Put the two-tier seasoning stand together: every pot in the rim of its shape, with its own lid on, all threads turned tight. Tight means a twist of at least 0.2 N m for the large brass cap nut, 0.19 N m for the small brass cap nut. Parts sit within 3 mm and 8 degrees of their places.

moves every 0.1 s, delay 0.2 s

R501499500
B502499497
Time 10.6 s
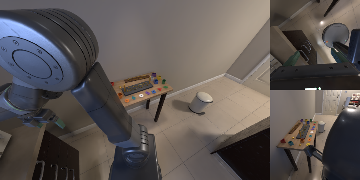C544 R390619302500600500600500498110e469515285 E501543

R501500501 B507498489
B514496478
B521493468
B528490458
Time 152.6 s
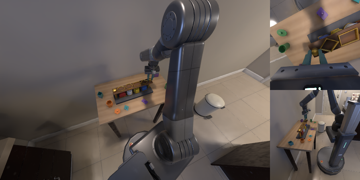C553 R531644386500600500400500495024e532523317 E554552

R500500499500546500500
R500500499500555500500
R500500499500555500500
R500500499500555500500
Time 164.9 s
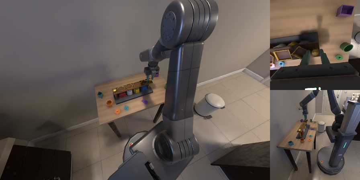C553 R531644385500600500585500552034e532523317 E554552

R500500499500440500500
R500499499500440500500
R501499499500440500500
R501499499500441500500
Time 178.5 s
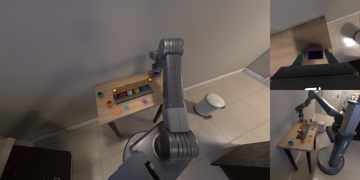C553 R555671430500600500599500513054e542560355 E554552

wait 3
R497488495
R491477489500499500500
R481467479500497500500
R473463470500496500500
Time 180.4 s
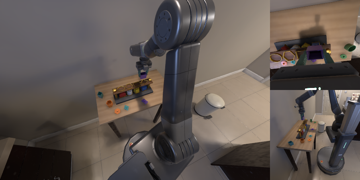C553 R511633383501600500594499534051e525519308 E554552

R489508487
hold
R501500499
hold
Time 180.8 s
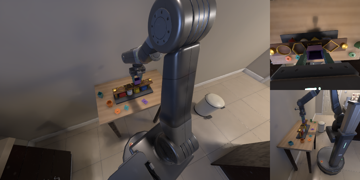C553 R503637374500600500593500537051e523519305 E554552

hold
hold
R501499500
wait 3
R501504499
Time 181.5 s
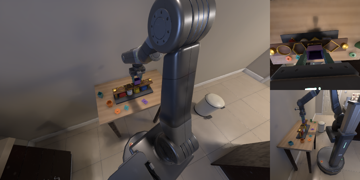C553 R503637374500600499593500537051e523519305 E554552

R501508499
R501509499500500499500
R501507499
R500507499
R501506500
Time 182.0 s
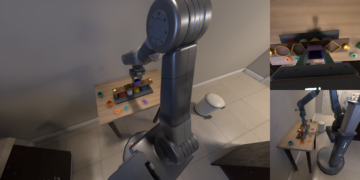C553 R503640374501600499593500537051e521520307 E554552

R501506500
hold
hold
R501499500
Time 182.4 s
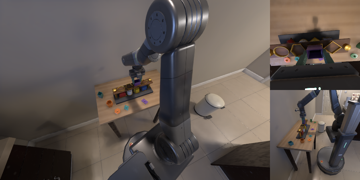C553 R503641374500600500593500537051e521520308 E554552

R501492499
R501489499
R501490499
R501494499
hold
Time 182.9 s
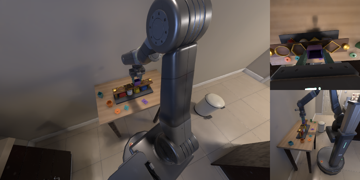C553 R503638374501600500593499537051e522519306 E554552

hold
hold
R501501500
R501503500501500501500
R501505499
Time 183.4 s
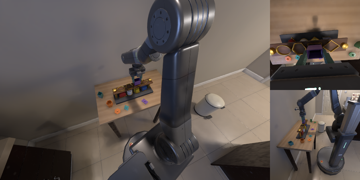C553 R503637374501600500593500537051e522519306 E554552

R501506499
R500506500
R500506500
R501504499
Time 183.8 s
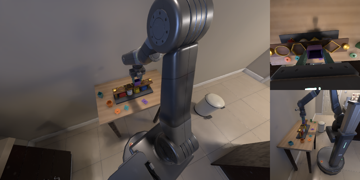C553 R503639374500600500593500537051e522520307 E554552

hold
hold
R501502499500500500511
hold
hold
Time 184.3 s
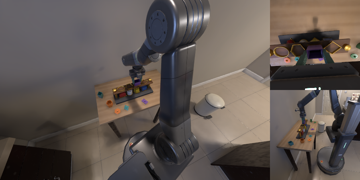C553 R503640374500600500593500537051e522520307 E554552

hold
R501493498500501500500
R503482496
R508478489500503500500
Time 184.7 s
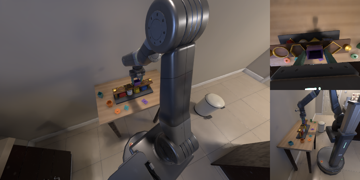C553 R503640374500600500593500537062e522520307 E554552

R515482480500505500500
R521497471500508500468
R524516465500510500500
R523532465500510500500
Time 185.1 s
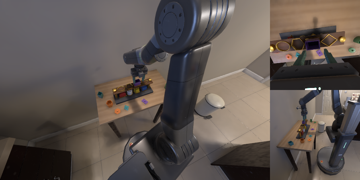C553 R508634366500600500595500530062e527515298 E554552

R521542470499508500500
R518548475499507500500
R515551479500506500500
R511546483500504500500
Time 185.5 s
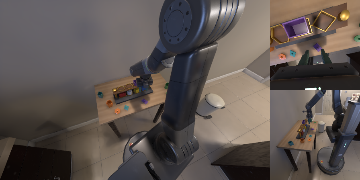C553 R517651354500600500598500517030e526516302 E554552

R508537489500502500500
R505523494
R502510497501501500500
hold
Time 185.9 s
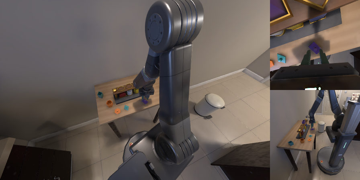C553 R521667348500600499599500513030e521523313 E554552

hold
hold
R501506500
R500512500
R500514500
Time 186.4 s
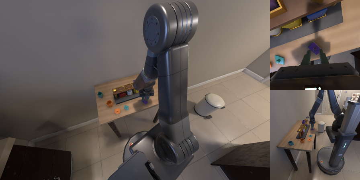C553 R521668348500600500599500513030e520524314 E554552

R500511500
R501506499
hold
hold
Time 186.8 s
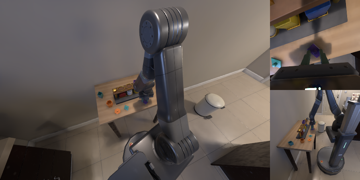C553 R521673349500600500599500513030e518527318 E554552

R501499500500500500470
hold
hold
hold
hold
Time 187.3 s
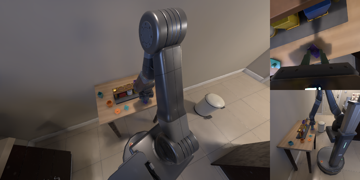C553 R521674349500600500599500513030e518527318 E554552

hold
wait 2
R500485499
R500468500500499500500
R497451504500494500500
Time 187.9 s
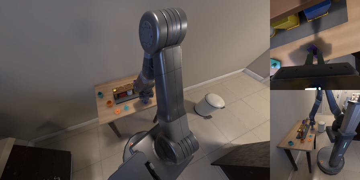C553 R521673348500600500599500513012e519526316 E554552

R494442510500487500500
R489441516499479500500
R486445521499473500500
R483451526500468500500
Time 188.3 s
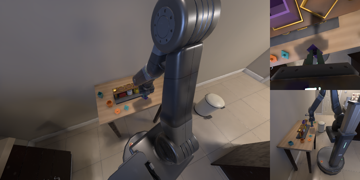C553 R519652352500600500597500526012e527515299 E554552

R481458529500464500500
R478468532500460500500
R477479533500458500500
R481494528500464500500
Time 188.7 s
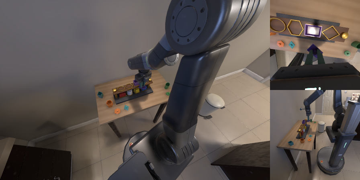C553 R511632363500600500573500569009e529514296 E554552

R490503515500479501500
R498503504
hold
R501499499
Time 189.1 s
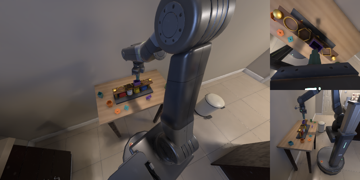C553 R504630372500600499538501593000e526516300 E554552

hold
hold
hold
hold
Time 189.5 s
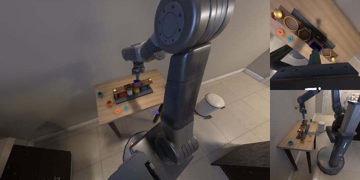C553 R504630372500600500538500592000e526516301 E554552

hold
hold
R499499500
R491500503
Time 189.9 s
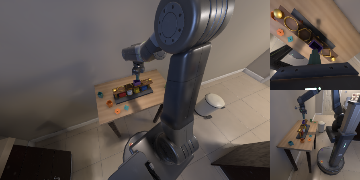C553 R504630372500600500538500592000e526516301 E554552

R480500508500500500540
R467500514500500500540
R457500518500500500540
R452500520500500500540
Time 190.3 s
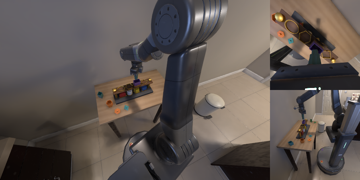C553 R498630375500600500538500592000e521519304 E554552

R452500520500500500521
R461499516
R472499511
R486499506
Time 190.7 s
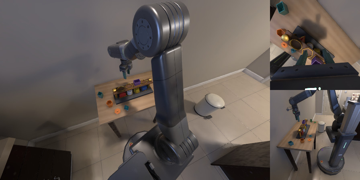C553 R478630383501600499538500592053e511526311 E554552

hold
hold
hold
R491504495
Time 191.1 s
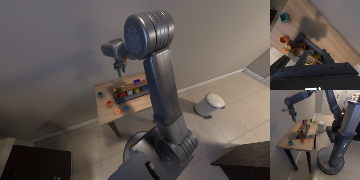C553 R472630386500600499538500592053e508527312 E554552

R479510489500499500500
R466519484
R458527481501499501500
R454531478500499501500
